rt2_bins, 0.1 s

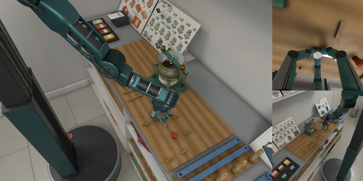R 462 -213 26, 0 0 -100, -20 -98 0, 19, tips 0 -18 151, 16 9 151, -16 9 151. Base. Camera 147 -682 864, 24 61 -76, 93 -36 0

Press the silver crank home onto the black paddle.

0 128 128 128 128 128 128 248 128 129 128 128 127 127 128 128 128 128 128 128
